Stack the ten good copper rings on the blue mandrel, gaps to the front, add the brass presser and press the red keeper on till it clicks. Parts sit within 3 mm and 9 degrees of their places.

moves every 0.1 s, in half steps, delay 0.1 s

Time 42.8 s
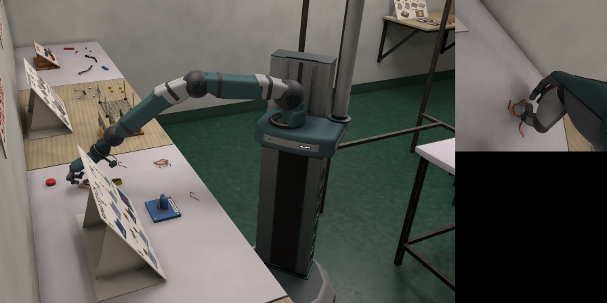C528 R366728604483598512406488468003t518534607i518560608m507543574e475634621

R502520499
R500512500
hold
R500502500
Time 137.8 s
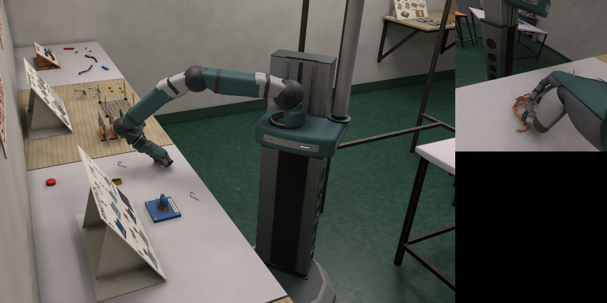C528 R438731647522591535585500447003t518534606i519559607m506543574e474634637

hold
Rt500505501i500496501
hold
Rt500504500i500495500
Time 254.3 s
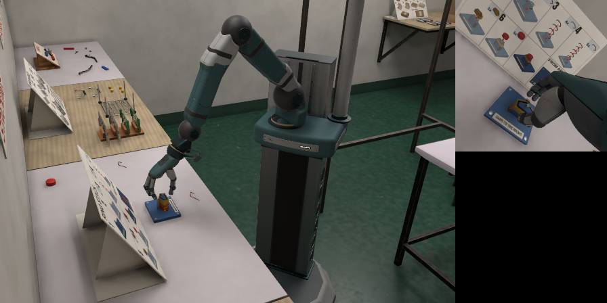C528 R448713567502600496409500458042t515519624i521576626m504576625e509583606

R500462500
R503464500498500504500
R504470502493502508500
R506474505490504513500
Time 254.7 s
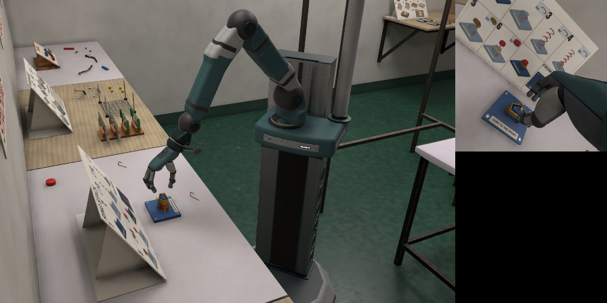C528 R448705567501600495409499458042t515519624i521576626m504575625e513579608

R508480507484506519500
R510486507481506524500
R512490506479506526500
R512492506478506524500
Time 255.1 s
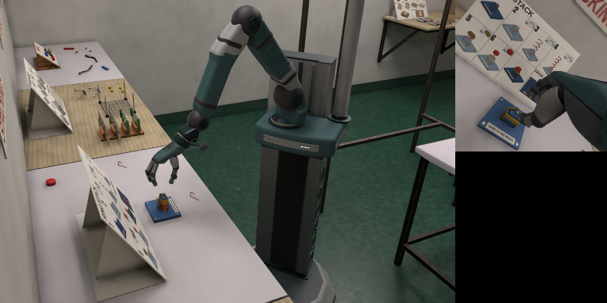C528 R449701568488598485409483462042t515519624i521575626m504575625e516577610

R510494507481506522500
R508494507483504518500
R506496505488502514500
R505498504490502510500
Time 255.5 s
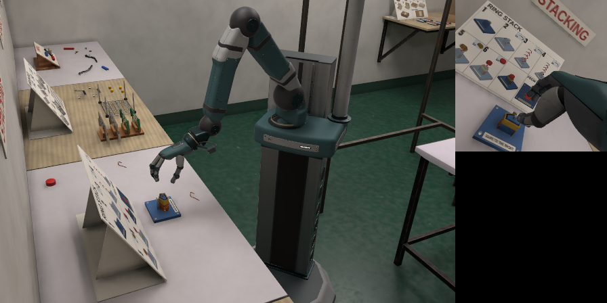C528 R451699569472592473412464469042t515519624i521575626m504575625e515578609

hold
hold
hold
R502500499 B502500496
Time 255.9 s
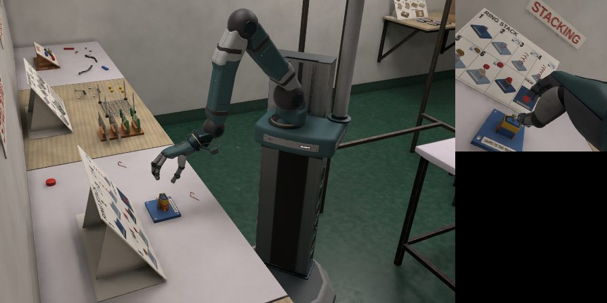C528 R451698569468590469413459472042t515519624i521575626m504575625e513579609

B506500485
B513500468
R497500500 B521499453
B527499440
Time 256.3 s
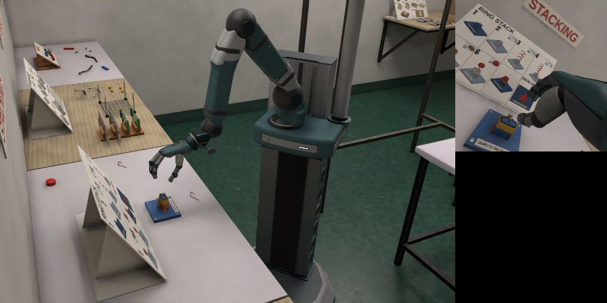C528 R447698572467590470412459475042t515519624i521575626m504575625e511579609

B530498432
R498500501500500500500 B531498427
B532498427
B530498432
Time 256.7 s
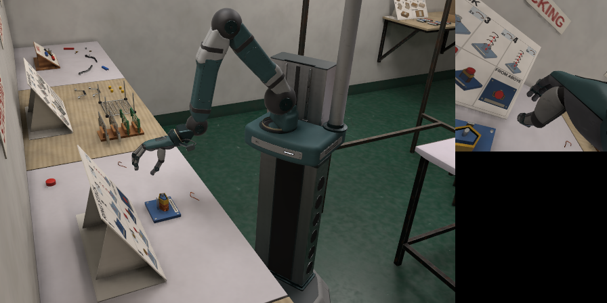C528 R429698585462590477409459492042t515519624i521575626m504575625e499579609

B527498439
B522499452
B515499467
R502500499 B507500483
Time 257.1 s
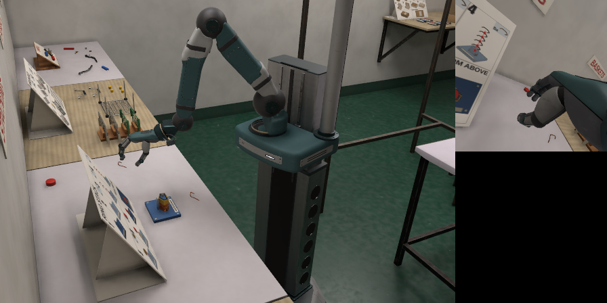C528 R414698600458590484409459508042t515519624i521575626m504575625e487579612

hold
R503498500
hold
hold
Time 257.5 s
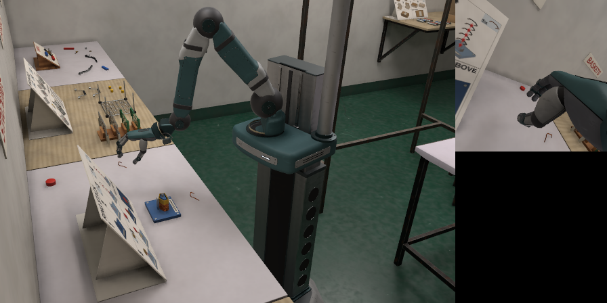C528 R413698603458590486409459511042t515519624i521575626m504575625e486579612

hold
R496486501t500497500i500502500m500503500
R486472501498500501500t500494500i500506500m500506500
R462472503496502505500t500494500m500506500
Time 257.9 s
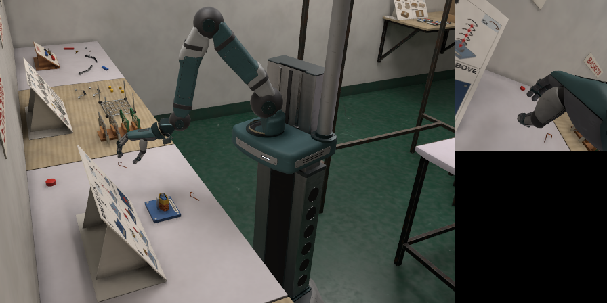C528 R412697603458590486409459511043t515518624i521576626m504576625e486578612

R436482505496504508500
R409496506494506509500
R395506507493506510500
R390514508492506509500
